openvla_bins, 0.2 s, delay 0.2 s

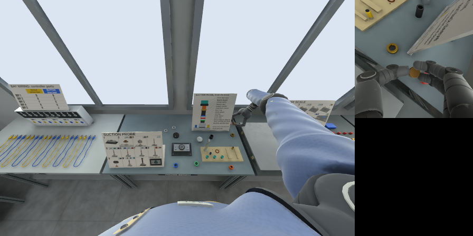R 540 54 1133, -54 71 46, -53 -71 47, 12, tips 0 -21 159, 15 7 159, -15 20 160. Base. Head -9 48. Camera 944, 0 -66 -75

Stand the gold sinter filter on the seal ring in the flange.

132 131 111 126 131 133 0 128 128 128 128 127 128 128 127 127 128 128 128 128 128
